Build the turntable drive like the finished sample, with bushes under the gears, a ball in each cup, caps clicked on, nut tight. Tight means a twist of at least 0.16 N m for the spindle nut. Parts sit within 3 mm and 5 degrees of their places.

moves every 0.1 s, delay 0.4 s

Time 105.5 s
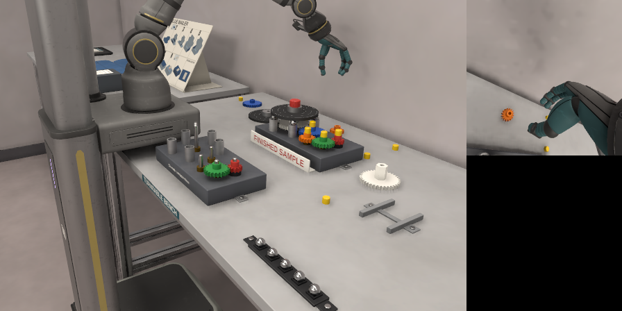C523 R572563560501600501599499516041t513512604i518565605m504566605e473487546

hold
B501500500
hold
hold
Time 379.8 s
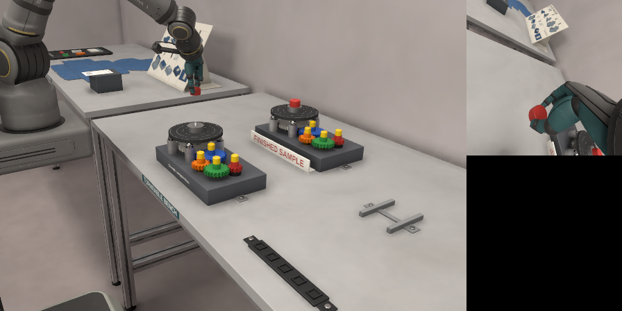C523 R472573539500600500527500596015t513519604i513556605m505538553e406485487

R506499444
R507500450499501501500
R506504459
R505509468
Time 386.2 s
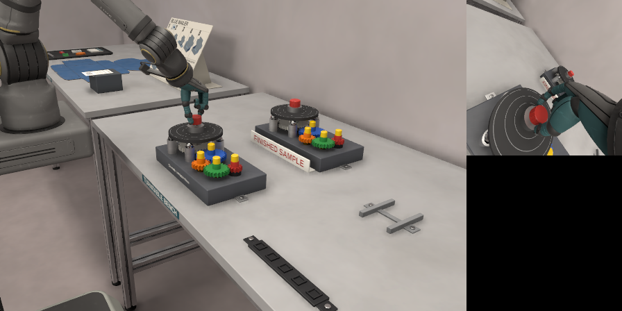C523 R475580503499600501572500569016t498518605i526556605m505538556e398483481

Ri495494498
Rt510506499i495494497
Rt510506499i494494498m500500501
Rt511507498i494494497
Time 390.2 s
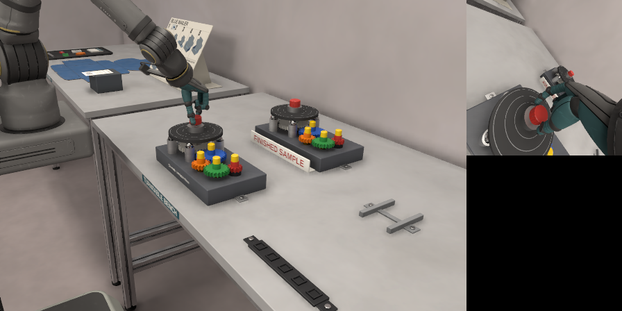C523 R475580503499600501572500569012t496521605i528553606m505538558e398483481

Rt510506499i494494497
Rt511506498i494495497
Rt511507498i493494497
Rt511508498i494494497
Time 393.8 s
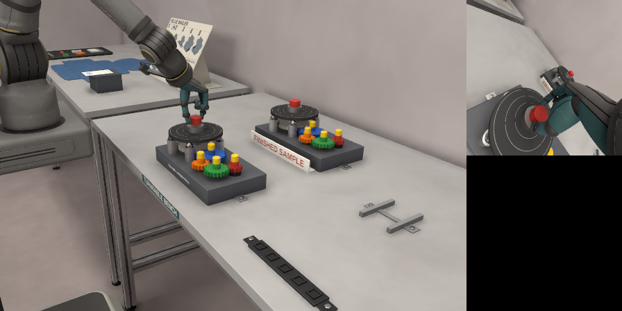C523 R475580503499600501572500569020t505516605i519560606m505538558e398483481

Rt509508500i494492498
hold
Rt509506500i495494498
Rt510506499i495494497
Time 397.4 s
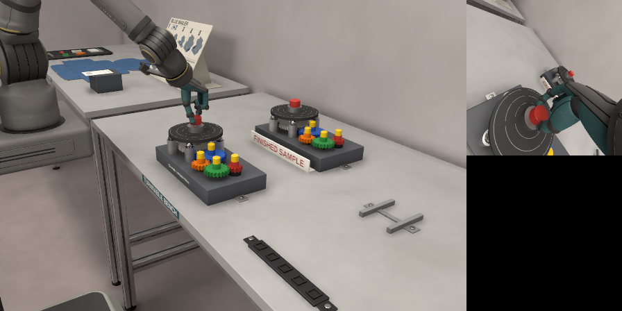C523 R475580503499600501572500569012t500521605i523553605m505538558e398483481

Rt499500500i501500500
Rt501501500i499501500m500500502
Rt505501500i497503500m500499504
hold
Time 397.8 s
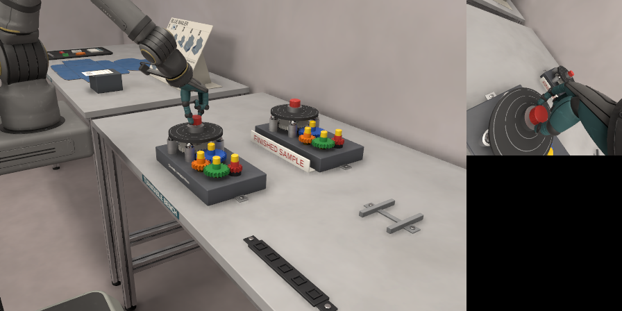C523 R475580503499600501572500569020t506516605i518559605m505538558e398483481

Rt506509500i495498500
Rt502507500
Rt501501500i499495500
R501501501i500494500
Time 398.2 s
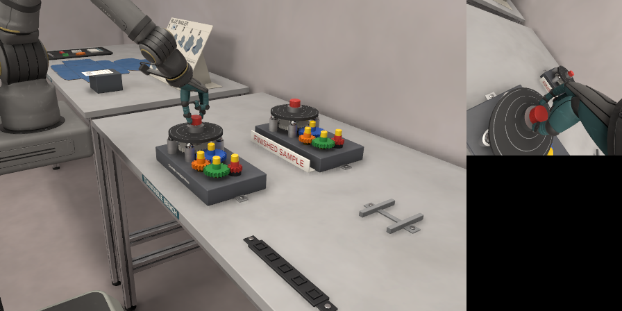C523 R475580503499600501572500569020t511517605i515562605m505537562e398483481

Ri500494500
Rt501506499i500498499
Rt501512498i501495498m500500499
Rt501515497i501492498m500500497
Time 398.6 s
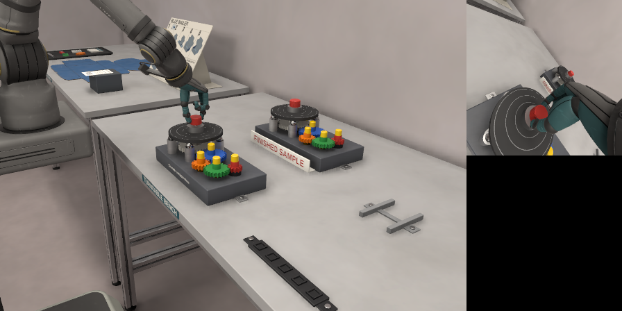C523 R475580503499600501572500569016t512518605i513558606m505537562e398483481

Ri501492498
Rm500500497
Rt501512497m500500497
hold
Rm500500497
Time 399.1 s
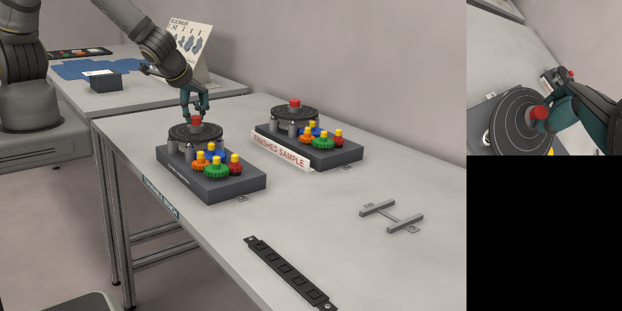C523 R475581503499600501572500569014t513520605i513557605m505537560e398483481

hold
hold
Rm500500498
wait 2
Rm500501498
hold
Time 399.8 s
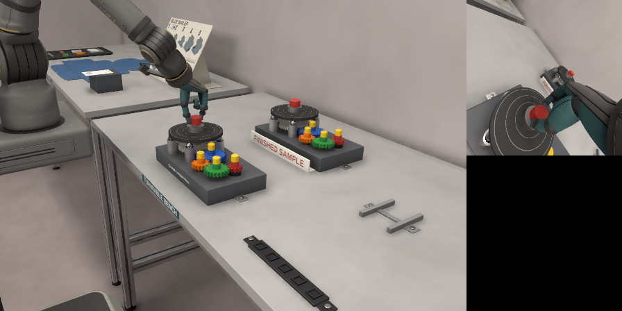C523 R475581503499600501572500569014t513520605i513557605m505537554e398483481

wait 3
Rt501507499i501494499m500500501
Rt500497500i500503500m500500502
Rt499495500i501505500
Rt494497500i505504500m500500502
Rt489501500i511500500m500500502
Rt486505500i514495500
Rt489507500i511493500m500500502
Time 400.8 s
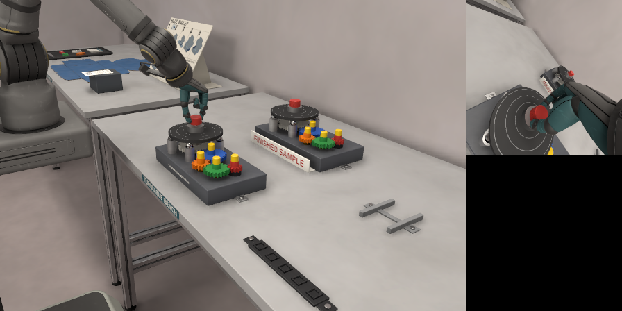C523 R475581503499600501572500569019t512517605i513559605m505538554e398483481

Rt496508500i504492499
Rt504511499i497490498
Rt508513499i493488497
Rt510509500i494492498m500500501
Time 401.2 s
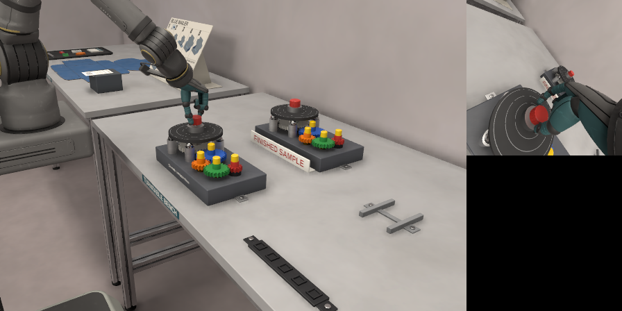C523 R475581503499600501572500569015t499519605i527557605m505538556e398483481

hold
Rt510508499i495494498
Rt511508498i494494497
Rt512509498i494494497
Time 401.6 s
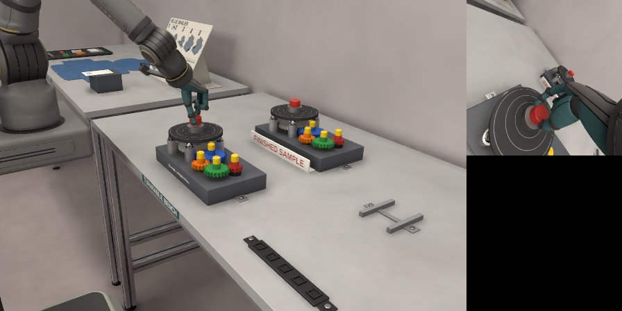C523 R475581503499600501572500569007t499524605i525550605m505538557e398483481

Rt512510498i493493497
Rt512511497i494492497
Rt511512497i495492497
Ri497491498
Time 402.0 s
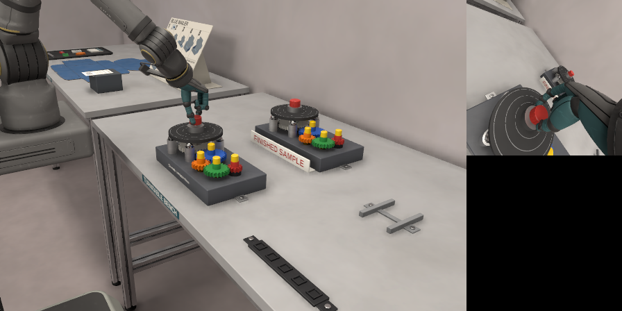C523 R475581503499600501572500569012t503521605i521553605m505538558e398483481

Rt505501499i498502500
Rt503498499i498504500
Rt502497500i499505500
Rt498498500i502504500
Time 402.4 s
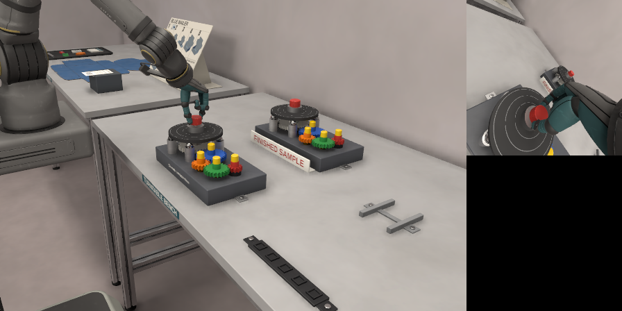C523 R475581503500600501572500569015t511519605i514556605m505538558e398483481

Rt491500500i509501500
Rt485504500i514496500
Rt485506500i514493500
Rt492508500i508492500
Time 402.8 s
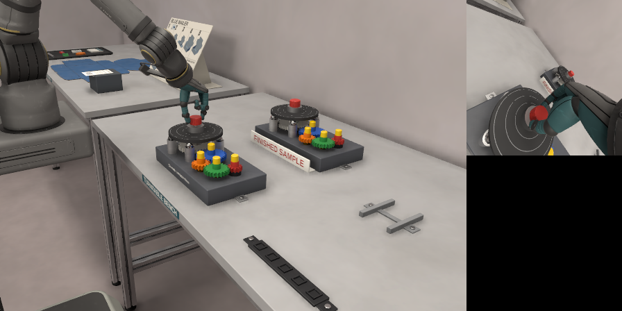C523 R475581503499600501572500569021t514516605i512561605m505538558e398483481

Rt501510500i500491499
Rt507512499i494489497
Rt508512499i493489497
Rt510508500i495493498
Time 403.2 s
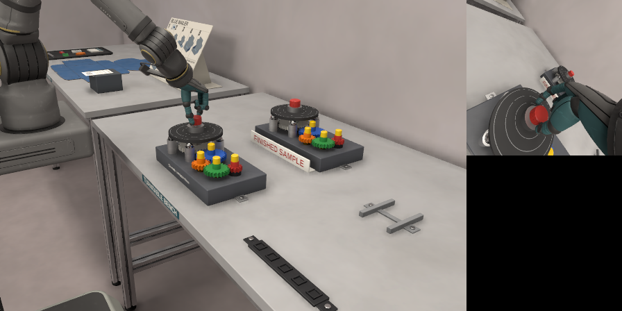C523 R475581503499600501572500569013t498520605i528555605m505538558e398483481

Ri495494498
Rt511508499i495494497
Rt511509498i494494497
Rt512509498i494494497
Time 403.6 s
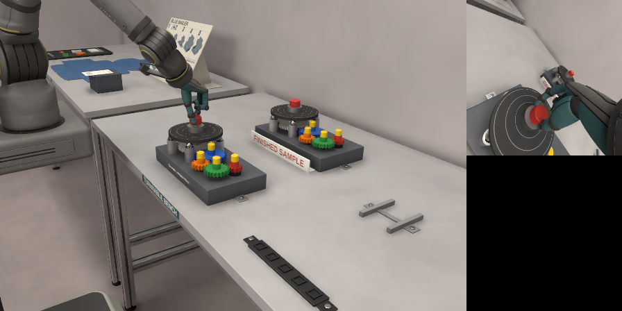C523 R475581503499600501572500569008t499524605i525550605m505538558e398483481

Rt512510497i493493497
Rt512511497i494492497
Rt510512497
Rt508513497i498490498
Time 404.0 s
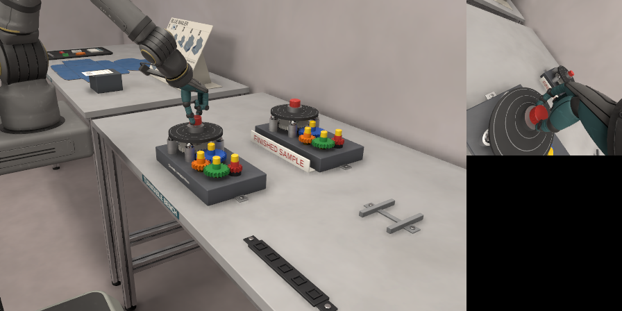C523 R475581503499600501572500569013t504520605i520553605m505538558e398483481

Rt503499500i498503501
Rt502497500i499506500
Rt500497500i501505500
Rt494498500i506503500
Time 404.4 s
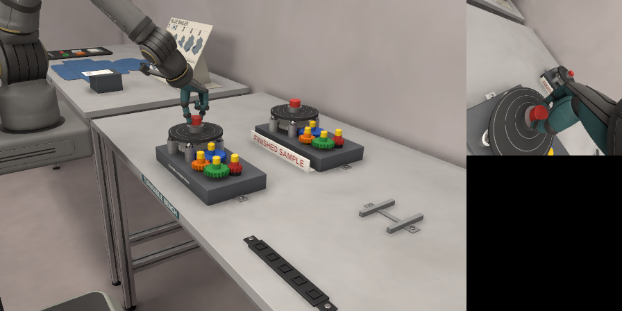C523 R475581503500600501572500569015t512519605i513556605m505538558e398483481

Rt487502500i512498500
Rt484506500i514494500
Rt489508500i511493500
Rt497509499i503492499
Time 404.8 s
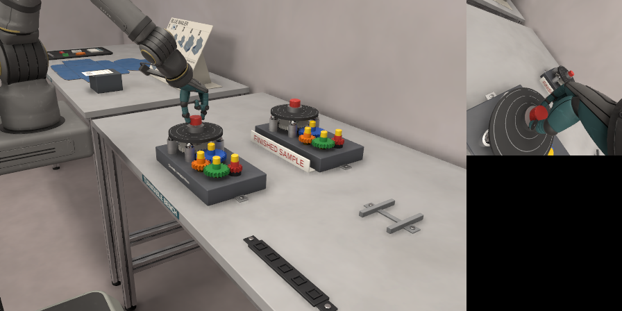C523 R475581503499600501572500569021t512516605i514561605m505538558e398483481

Rt505512499i496489498
Rt508512499i493488497
Rt510509500i495492498
Rt510508500
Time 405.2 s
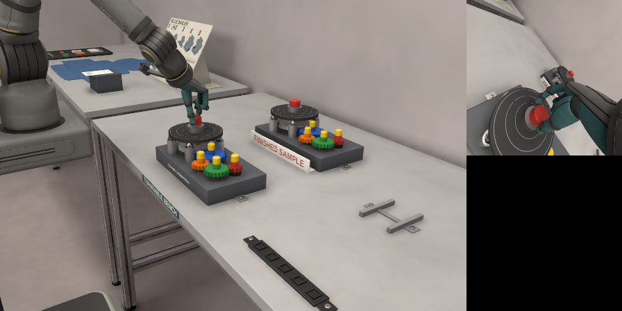C523 R475581503499600501572500569011t497522605i528554605m505538558e398483481

Rt511508499i495494497
Rt511508498i494494497
Rt512509498i493494497
Rt512510497i493493497
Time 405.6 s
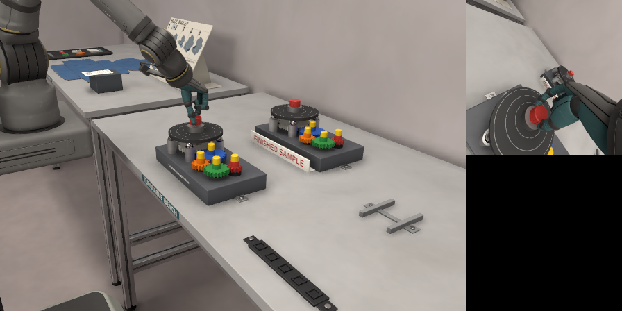C523 R475581503500600501572500569008t500523605i525550605m505538558e398483481

Rt512511497i494492497
Rt511512497i496491497
hold
Rt504500500i498502500
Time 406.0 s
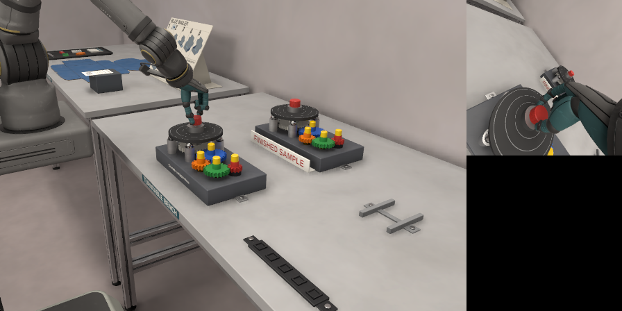C523 R475581503499600501572500569013t505520605i518554605m505538558e398483481

Rt503497500i498505500
Rt502497500i499505500
Rt497498500i503504500
Rt490501500i510500500
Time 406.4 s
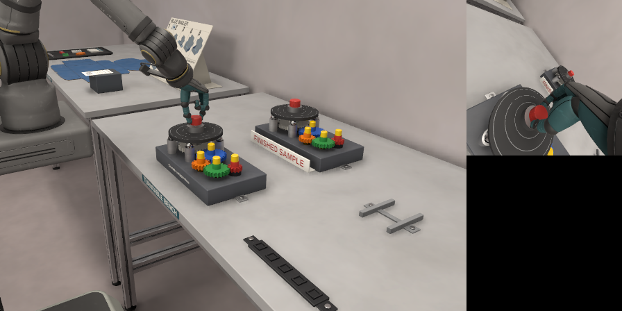C523 R475581503500600501572500569016t512518605i513556605m505538558e398483481

Rt484504500i514496500
Rt485507500i513493500
Rt493508500i506492500
Rt503511500i499490499
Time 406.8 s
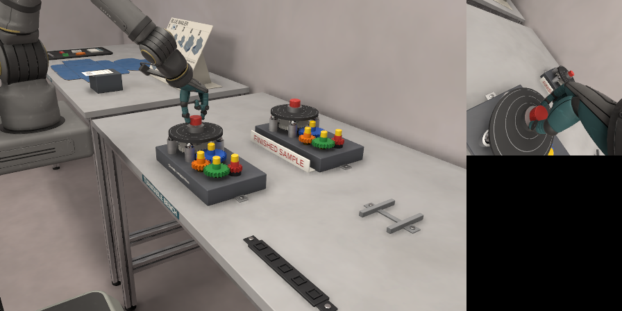C523 R475581503499600501572500569021t510516605i516561605m505538558e398483481

Rt509513499i494488497
Rt511509500
Ri495493498
Rt510508499i494494498
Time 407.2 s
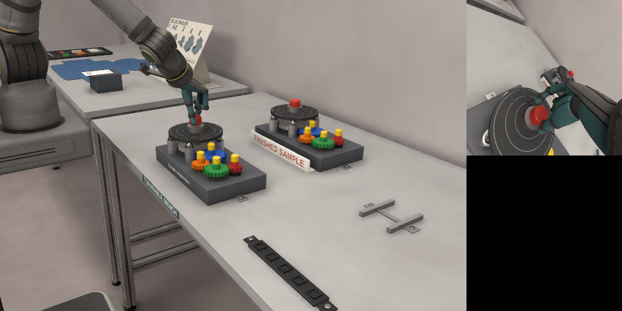C523 R475581503499600501572500569010t497523605i527552605m505538558e398483481

Rt511508498
Rt512509498i494494497
Rt512510498i494493497
Rt512511498i494493497
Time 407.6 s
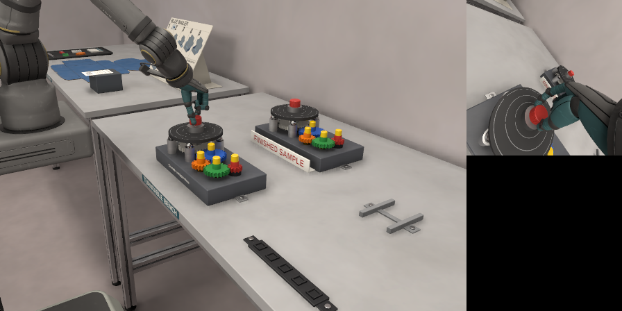C523 R475581503499600501572500569009t500523605i524551605m505538558e398483481

Rt511512497i494492497
Rt510513497
Rt505501499i496501500
Rt503499499i498504500
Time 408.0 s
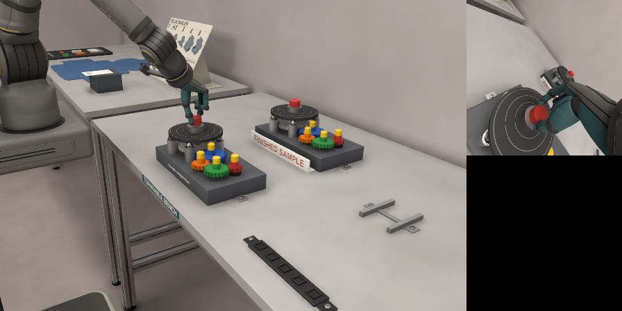C523 R475581503500600501572500569014t507519605i518554605m505538558e398483481

Rt502497499i499505500
Rt499498500i501504500
Rt492499500i507502500
Rt486503500i513497500
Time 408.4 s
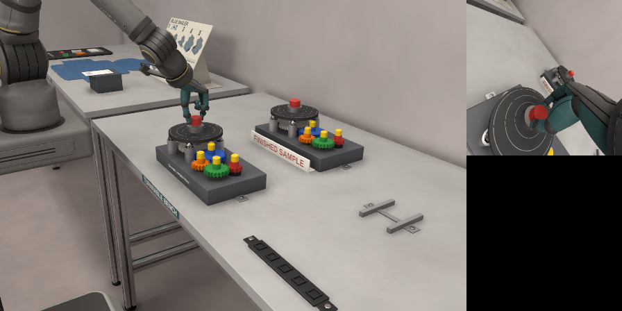C523 R475581503500600501572500569018t513517605i512557605m505538558e398483481

Rt485506500i515494500
Rt491508500i510493500
Rt499510500i502491499
Rt506512500i495489498
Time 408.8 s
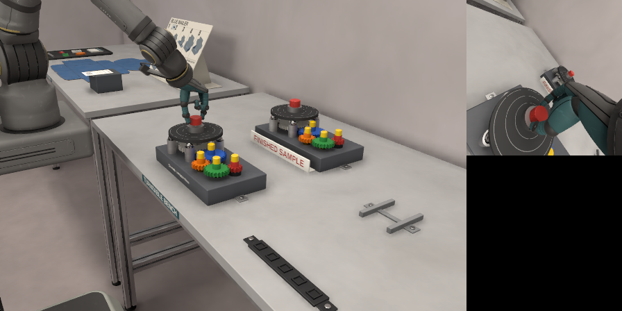C523 R475581503499600501572500569021t506516605i519560605m505538558e398483481

Rt508512499i493488497
Rt510508500i495493498
Rt510508499
Rt511508499i495494497
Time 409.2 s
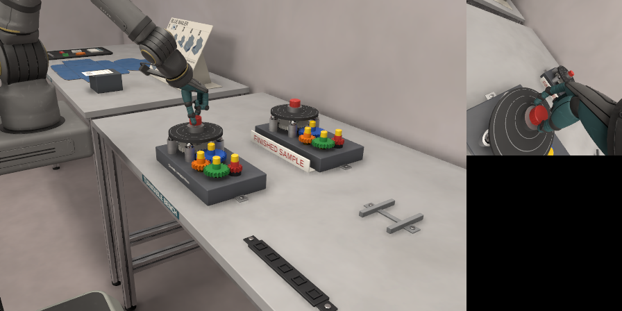C523 R475581503500600501572500569008t498523605i526551605m505538558e398483481

Rt511508498i494494497
Rt512509498i493494497
Rt512510497i493493497
Rt512511497i494492497
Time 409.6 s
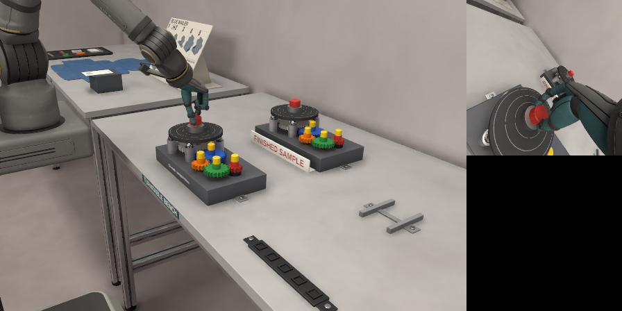C523 R475581503500600501572500569009t501522605i524551605m505538558e398483481

Rt510512497i495491497
Rt508513497
Rt504500500i498503500
Rt502497500i499506501
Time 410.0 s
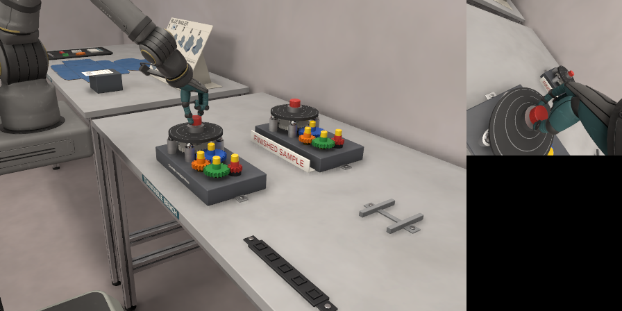C523 R475581503499600501572500569015t508519605i516555605m505538558e398483481

Rt500497500i500505500
Rt495498500i505503500
Rt488501500i511499500
Rt484505500i514495500
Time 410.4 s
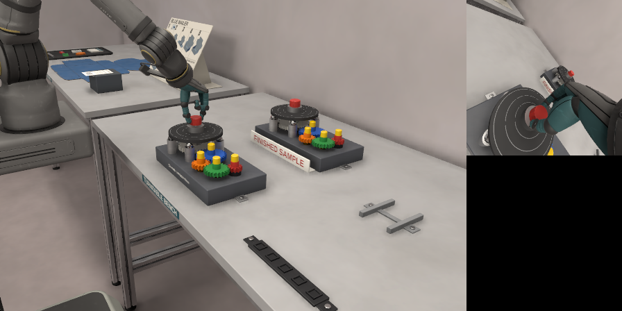C523 R475581503500600501572500569018t514517605i512558605m505538558e398483481

Rt487508500i511493500
Rt495509499i504492499
Rt504511499i498490498
Rt508512499i494488497
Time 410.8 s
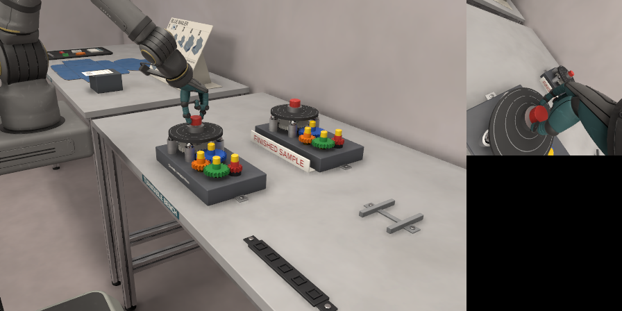C523 R475581503499600501572500569019t503517605i522559606m505538558e398483481

Rt510509500i495492498
Rt510508500
Ri495494498
Rt511508499i494494498
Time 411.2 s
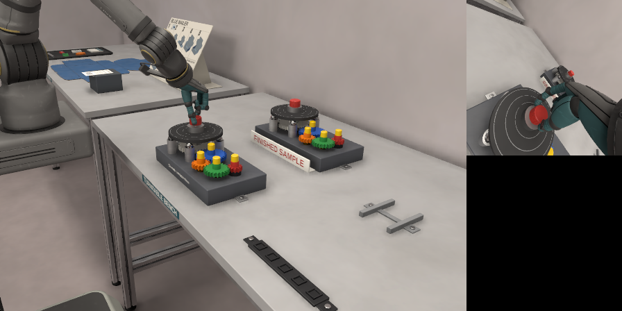C523 R475581503500600501572500569007t498524605i526550605m505538558e398483481

Rt512508498i494494497
Rt513509498i494493497
Rt513510497i494492497
Ri495492497
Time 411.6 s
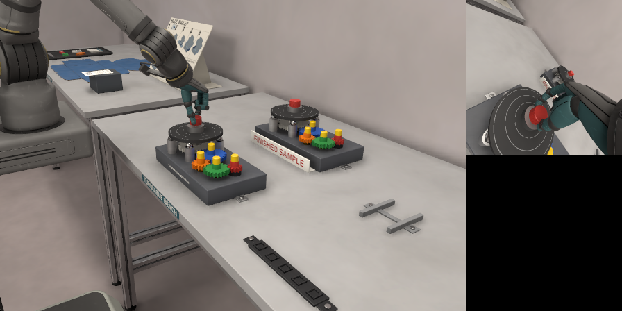C523 R475581503499600501572500569010t501522605i523552605m505538558e398483481

Rt510513497
Rt505501500i497502500
Rt504498500i498504500
R500500501t503497499i499505500
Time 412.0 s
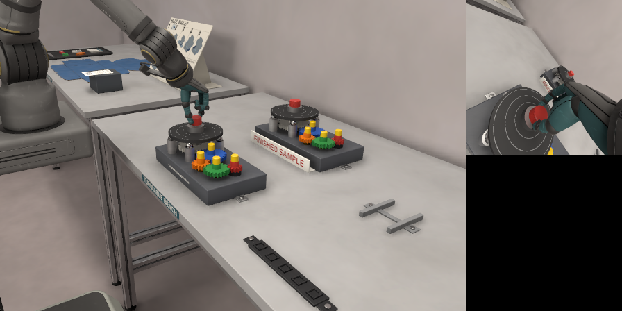C523 R475581503500600501572500569015t509519605i515555605m505538558e398483481

Rt498497500i502504500
Rt491500500i509501500
Rt485504500i513497500
Rt485507500i514494500
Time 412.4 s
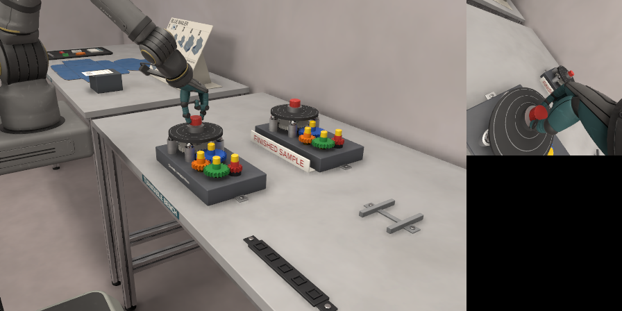C523 R475581503499600501572500569019t514517605i512559605m505538558e398483481

Rt492508500i508492500
Rt500510500i500490499
Rt507512499i494488497
Rt508512499i493489497
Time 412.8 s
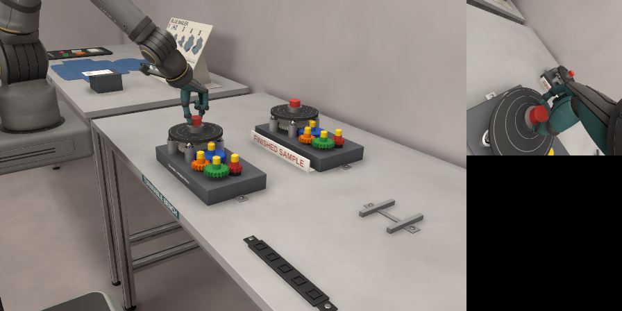C523 R475581503499600501572500569017t500518605i525558605m505538558e398483481

Rt510508499i495493498
Rt510508499i495494498
Rt511508499i495494497
Rt511509498i494494497
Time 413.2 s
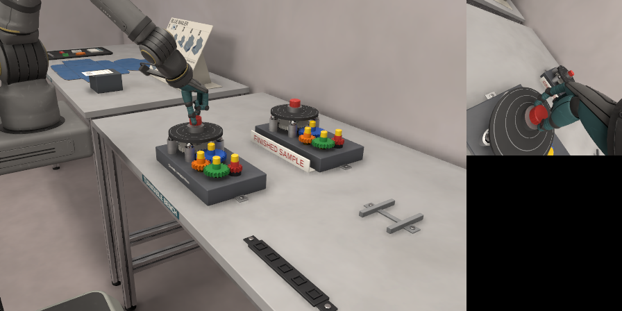C523 R475581503499600501572500569007t499524605i525550605m505538558e398483481

Rt512509498i494494497
Rt512510497i494493497
Rt511511497i494492497
Rt510512497
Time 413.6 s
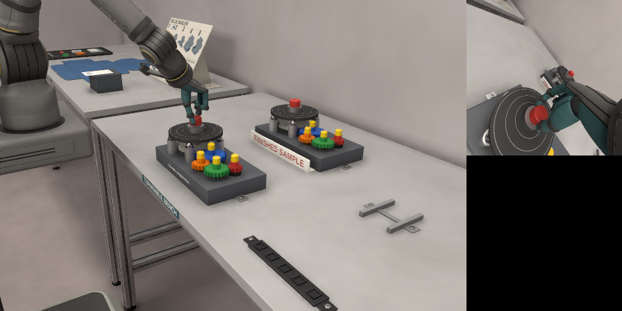C523 R475581503499600501572500569011t502521605i522552605m505538558e398483481

Ri498491498
Rt503499500i498503501
Rt502497500i499506500
R500500501t500497500i500505500
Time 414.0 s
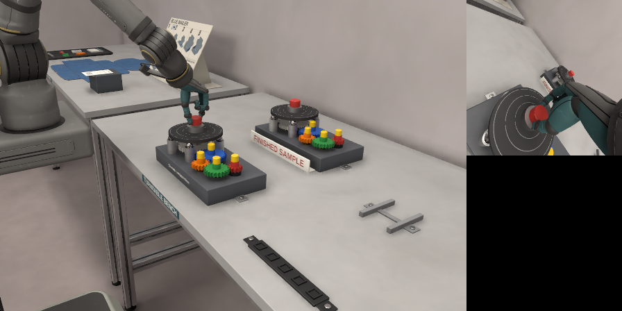C523 R475581503500600501572500569015t511518605i514555605m505538558e399484481

Rt494499500i506503500
Rt487502500i512498500
Rt485506500i515494500
Rt489507500i511493500
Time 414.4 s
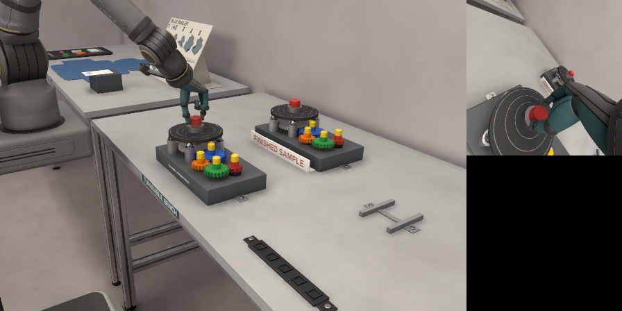C523 R475581503500600501572500569020t513516605i512560605m505538558e398483481

Rt497509500i503492499
Rt505511499i496489498
Rt508513499i493488497
Rt510509500i495492498
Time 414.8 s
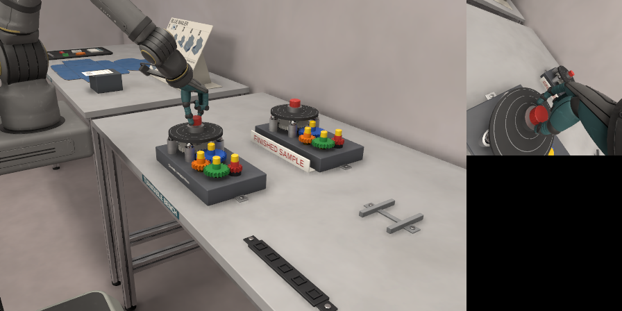C523 R475581503499600501572500569015t498520605i527556606m505538558e398483481

hold
Rt511508499i495494497
Rt511509498i494494497
Rt512509498i493494497
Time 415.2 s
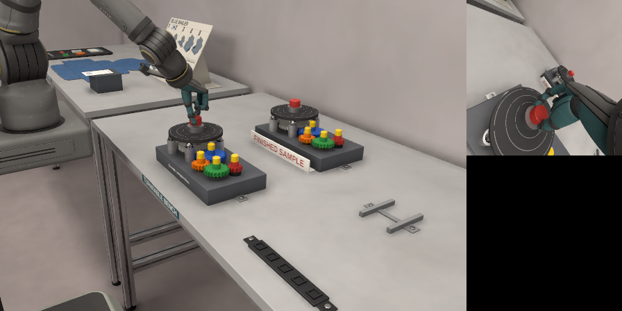C523 R475581503499600501572500569008t499523605i525550605m505538558e398483481

Rt512510497i493493497
Rt512511497i494493497
Ri495492497
Rt509513497
